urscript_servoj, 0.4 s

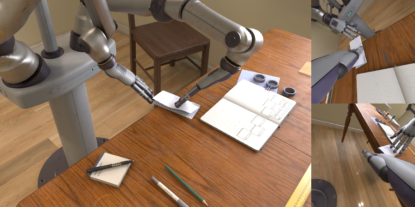R joints -47 53 131 50 -24 -40, 299 48 728, -15 -10 -98, 81 56 -18, 34, tips 61 114 82, 33 159 106, 5 170 111, -22 160 106. L joints -7 76 26 5 95 -153, 629 142 778, 30 -16 -94, 89 40 21, 33, tips 61 -114 82, 33 -159 106, 6 -170 111, -22 -160 106. Camera 943 -562 1441, -47 59 -65, 79 62 0
servoj([-0.8244, 0.9261, 2.2864, 0.8675, -0.4258, -0.7027]) # right
rq_move(174) # right
set_thumb([0.061, 0.114, 0.082]) # right
set_index([0.033, 0.159, 0.106]) # right
set_middle([0.005, 0.170, 0.111]) # right
set_ring([-0.022, 0.160, 0.106]) # right
servoj([-0.1148, 1.3253, 0.4458, 0.0822, 1.6643, -2.6749]) # left
rq_move(174) # left
set_thumb([0.061, -0.114, 0.082]) # left
set_index([0.033, -0.159, 0.106]) # left
set_middle([0.006, -0.170, 0.111]) # left
set_ring([-0.022, -0.160, 0.106]) # left

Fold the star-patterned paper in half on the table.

rq_move(173) # right
set_thumb([0.061, 0.114, 0.083]) # right
set_index([0.033, 0.159, 0.105]) # right
set_ring([-0.022, 0.160, 0.107]) # right
servoj([-0.1072, 1.3586, 0.4462, 0.0711, 1.6314, -2.6918]) # left
rq_move(173) # left
set_index([0.033, -0.159, 0.105]) # left
set_middle([0.005, -0.170, 0.110]) # left
